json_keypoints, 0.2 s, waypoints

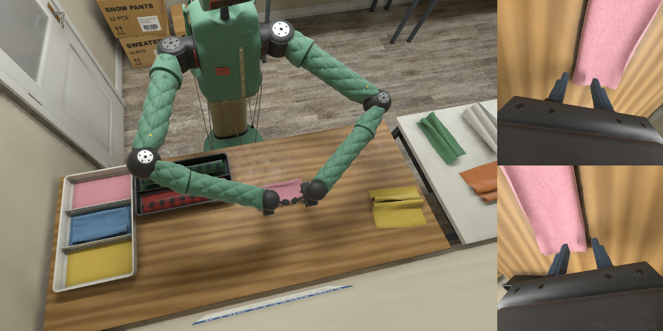R 739 22 52, -19 0 -98, 98 -1 -19, 42. L 743 226 50, -19 0 -98, -98 2 19, 42. Base. Camera 1075 -143 1272, -42 11 -90, 23 97 1
{"right": {"points": [762.7, 21.9, 169.3, 709.0, 22.1, 57.6, 769.7, 21.7, 45.5]}, "left": {"points": [766.4, 225.7, 167.5, 712.6, 226.6, 55.8, 773.8, 225.5, 43.7]}, "base": [0.0, 0.0, 0.000]}

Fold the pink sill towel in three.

{"right": {"points": [759.7, 20.8, 155.7, 706.0, 21.0, 44.0, 766.8, 20.6, 32.0]}, "left": {"points": [764.8, 224.7, 153.7, 711.0, 225.7, 42.0, 772.2, 224.6, 30.0]}}
